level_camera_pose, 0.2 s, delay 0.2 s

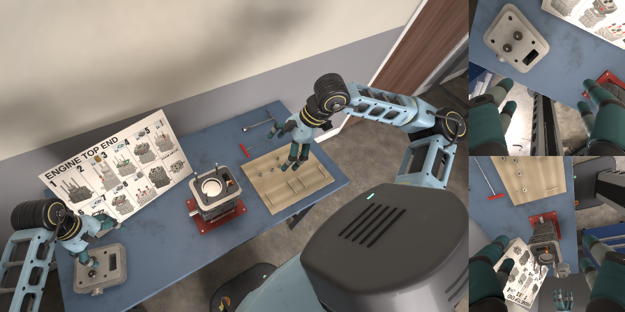R 174 585 398, -29 96 -7, 26 1 -96, 99, tips 19 -58 131, 19 57 131, -19 57 131, -19 -57 131. L -320 712 162, 17 99 0, 46 -8 88, 94, tips 19 57 133, 19 -54 133, -19 -54 133, -19 54 133. Base. Camera 923, 5 84 54, 100 -6 0
R543646349471596493526501404099t500500500i500500500m500500500r500500500 L420678290517599500546492588094t500500500i500500500m500500500r500500500 B500500500

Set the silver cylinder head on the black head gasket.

R546645349470595492525500403112t500493500i500509500m500509500r500491500 L402695280503600500592498538098t500502499i500496498m500496498r500504498
